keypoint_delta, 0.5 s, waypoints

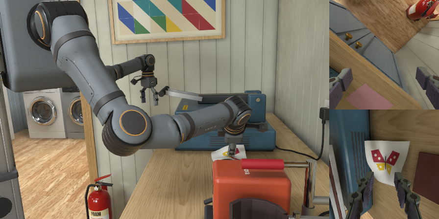R 213 327 891, 11 70 71, -10 72 -69, 38. L -93 270 1424, 0 100 0, -60 0 80, 106. Camera 400, -1 21 98, 100 5 0

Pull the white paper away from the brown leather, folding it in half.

R500492493499499500499500501 L500500500500500500500500500
